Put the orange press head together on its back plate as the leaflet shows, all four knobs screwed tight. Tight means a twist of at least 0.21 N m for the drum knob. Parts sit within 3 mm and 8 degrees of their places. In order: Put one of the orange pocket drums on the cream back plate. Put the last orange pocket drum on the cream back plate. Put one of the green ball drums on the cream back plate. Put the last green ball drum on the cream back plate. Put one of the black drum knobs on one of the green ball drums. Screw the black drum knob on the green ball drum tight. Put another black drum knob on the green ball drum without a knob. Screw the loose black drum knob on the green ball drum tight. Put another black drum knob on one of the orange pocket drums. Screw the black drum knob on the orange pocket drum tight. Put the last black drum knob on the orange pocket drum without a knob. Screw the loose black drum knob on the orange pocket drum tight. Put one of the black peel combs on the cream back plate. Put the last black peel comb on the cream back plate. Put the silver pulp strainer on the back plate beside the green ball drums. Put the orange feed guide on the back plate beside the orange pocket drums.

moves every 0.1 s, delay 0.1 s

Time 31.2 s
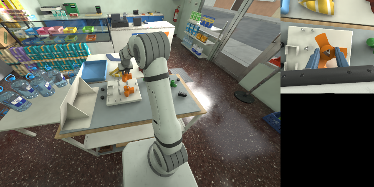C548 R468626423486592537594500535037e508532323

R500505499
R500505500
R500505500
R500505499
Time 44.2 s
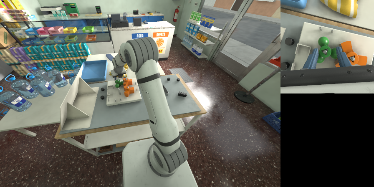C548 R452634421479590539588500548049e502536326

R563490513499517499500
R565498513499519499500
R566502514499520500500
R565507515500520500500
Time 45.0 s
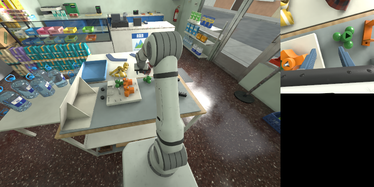C548 R506632432501591542600500497055e520533328

R531521515501508500500
R516514509501504500500
hold
hold
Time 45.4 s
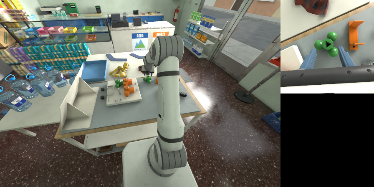C548 R520640438507590543599500484055e524537334

hold
R500512506
R501524512
R502529514
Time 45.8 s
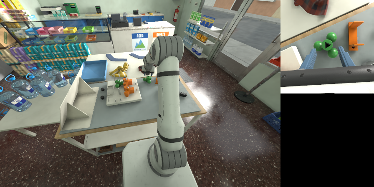C548 R520642439507590544599500484055e524538336

R502524512
R501514506
hold
hold
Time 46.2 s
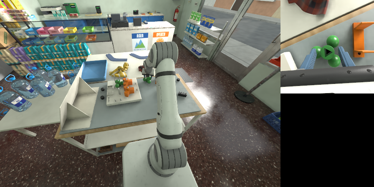C548 R521652443507590543599500484055e524545342

hold
R500499500500500500466
hold
hold
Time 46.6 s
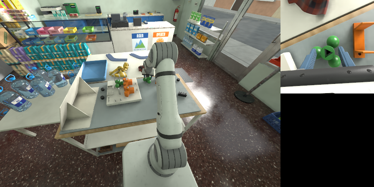C548 R521652443507590544599500484052e524545342

hold
hold
hold
R499490499500498499500
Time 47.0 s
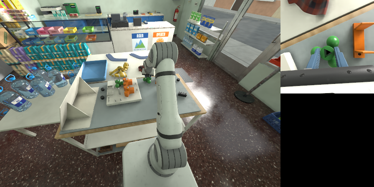C548 R521652443507590544599500484035e524545342

R497472498499495499500
R490456492497490499500
R479449483496484500500
R467452474495478499500
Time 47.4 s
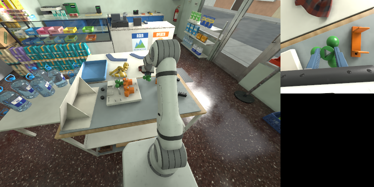C548 R519642442505590542600498492035e524540338

R459459468495473499500
R453468463495470500500
R450476461496468501500
R448482459497466502500
